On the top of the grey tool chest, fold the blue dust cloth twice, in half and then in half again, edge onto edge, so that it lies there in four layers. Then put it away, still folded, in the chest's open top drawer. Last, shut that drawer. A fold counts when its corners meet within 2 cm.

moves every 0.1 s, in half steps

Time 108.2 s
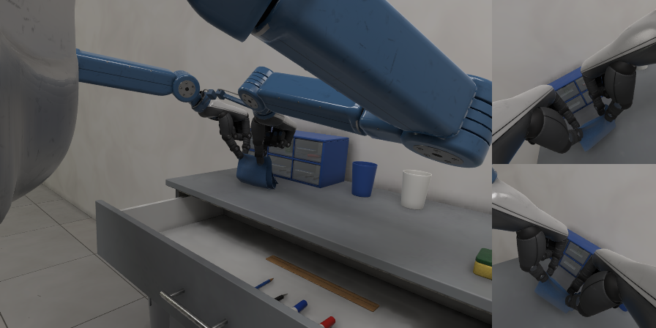C512 R514546506495595531548475584000t519552677i524572678m509564589r486562579l468560572e574505374 L496547520531595504430525433000t523444676i523423677m509435588r486438579l469441572e359481446

R466536455502500496500t506538484i507464482 L465534453500502497500t502467486i506531485
R463538455503500497500t507541482i508461480 L463540455503500497500t501465484i504533483
R463542455503500497500 L462544453503500497500
R466542455503500497500t506539484i507463482 L462544453
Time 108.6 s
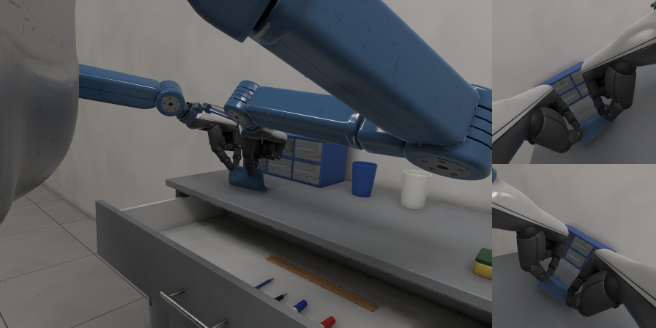C512 R507555497498594533548472583000t519553677i524572678m509564589r486562579l468560572e573509370 L489555511533594507431529433000t524444676i524424677m509435588r486438579l469441572e347488445

R465540456503500497500t506535486i507466484m500500499l501500500 L465542453500502497500
R466538458503500497500t505528490i505473489m500501498r500500499l501500499 L468540456502502496500
R469534461t504523492i504478491 L469534461
R474524467500500497500t504522493i504480492 L473526465501500499500
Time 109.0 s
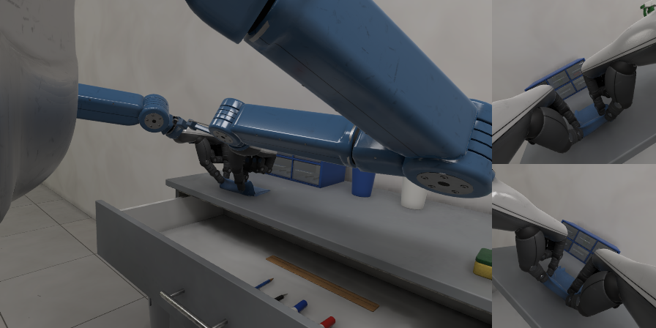C512 R500563489499594535547469583000t519552678i524571678m509565587r486562579l468560571e572514367 L483564503535593508431531434000t524444676i524424677m509435588r486438579l469441572e337499441

R480512475m500500501 L480512475
R489504485l501500501 L491506484
hold
Lt501470488i504528487
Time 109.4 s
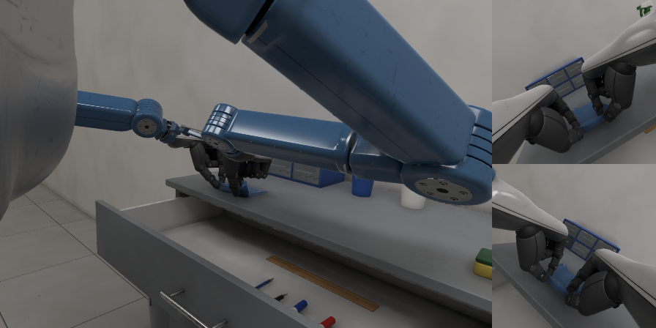C512 R498565486500594535547469583000t522553677i528573679m509565588r486562579l469560572e571516366 L480566500535593508432532434000t524444676i524424677m509435588r486438579l469441572e334502439

Lt500477491i503521491m500500499r499499498l500499499
Lt499484495i501514495
Lr500500499l501500500
Lr500501501
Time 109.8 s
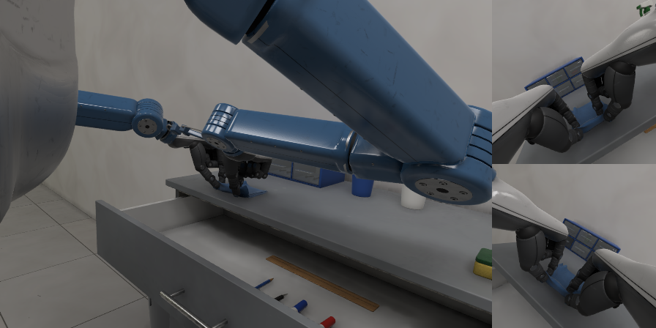C512 R498565486500594535547469583000t522553677i528573679m509565588r486562579l469560572e571516366 L480566500535593508431531434000t523444676i523423678m509435587r486438578l468440571e334502439

R497498500 Li503515494m500500501
Li503516494
Ll500500501
hold
R497496497t501521493r500500501
Rt501514495i498486494m500499504r500499502l501499502 L497496497t499490496i501509496m500500503r500501502l501501502
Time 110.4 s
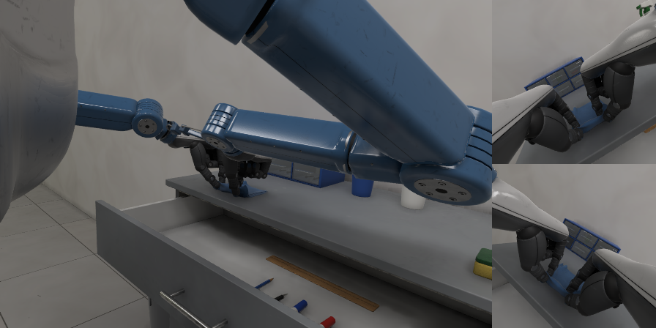C512 R498565486500594535547469583000t522553677i528573679m509565589r486561579l469560572e571516366 L480566500535593508431531434000t523444676i524423678m509435588r485439579l468441572e334502439

R497494497t500499498i496503499m500497510r500498505l502497507 L497494497t498505499i499495499m500502509r501505505l501501505e505486506
R497492497t500487499i496520500m500499509r500495509l501497510 L497492497t498515500i498485500m500504511r500503512l502504508e504482507
R499492496t501485500i495524501m500498511r500497511l500498506 L497492497t498518501i498483501m499501507r500502507l501503509e504490504
R499494496i497518500m500500503r500499507 L496494496m499500503r500500504e504498502
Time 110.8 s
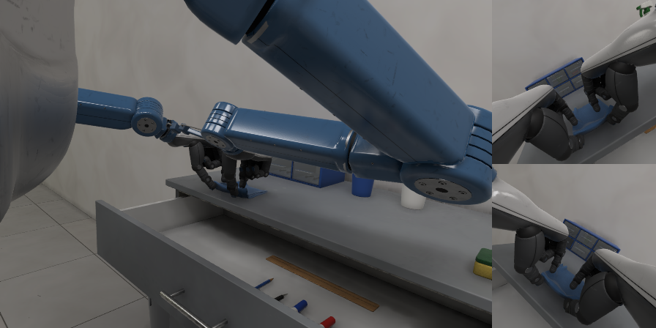C512 R498564486500594535547469583016t521541677i522594679m509561602r486557591l469556581e571516366 L480565500535593508431531434015t521459677i522408678m509438600r486443589l469445582e334500440

R497492497499500501500i498504499m500500503r500501504l500500502 L496494496499500501500t500505500m500500503r500500503e506494503
R496486496493500507500t500499500m499500503r500500502l501499503 L496486496491500508500i500499500m500500503l501500502e515466513
R495478494484500512500i500499500m499500503l501500502 L497478494483500514500m500500503r500500503e526436525
R495472494478500518500i500499500m500500503l501500502e509474519 L496470496478500518500m500500503r500500502
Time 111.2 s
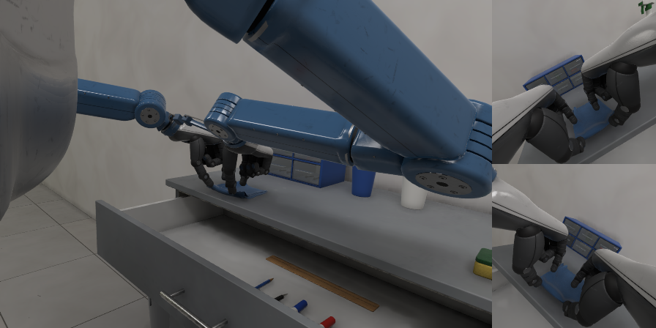C512 R497562485494596528549478585019t521538677i521595678m509561604r486557594l470556583e572514367 L479562499529596500430522432019t521462676i522405678m509438603r486443593l470445584e335494442

R495472494478498518500e509472519 L496474493478500518500m500500503
R496478496485498511500 L496478493485502511500t500499500
L496488496494502505500
R497496497499500501500
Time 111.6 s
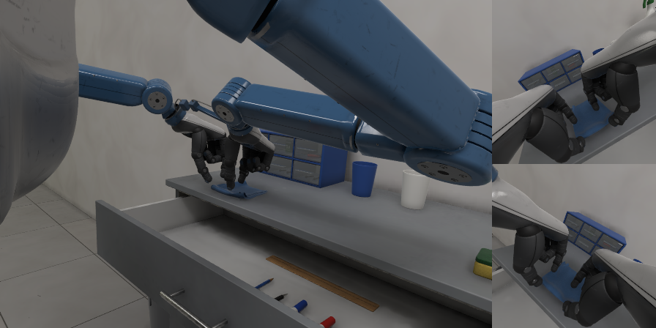C512 R496559484487597520549489586018t521538677i521595678m509561606r486557594l470556585e573510369 L479560498522597492428511431018t521461676i522405678m509438605r486443593l470445584e339485445

hold
R499500499 L499500496
R499512499497500503500 L500514497497500503500
R499528499494500505500 L499530499494500505500
